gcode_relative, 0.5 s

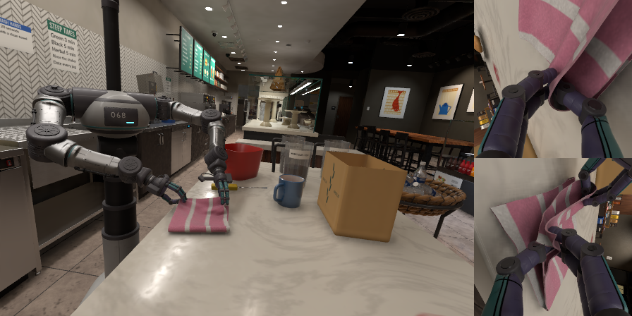R 453 90 904, 59 68 -44, 29 33 90, 0, tips 0 -5 97, 8 1 97, -8 1 98. L 526 188 905, 76 -27 -59, -56 20 -81, 0, tips 0 2 96, 8 -2 98, -8 -1 98. Camera 1007 -164 1176, -76 61 -22, 61 79 8

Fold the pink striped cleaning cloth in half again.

T1 G91 G1 X-2.4 Y3.7 Z-7.8 A-3.0 B2.7 C-2.7 S0.0
T2 G91 G1 X-2.8 Y5.6 Z-7.4 A0.5 B0.8 C-1.3 S0.0
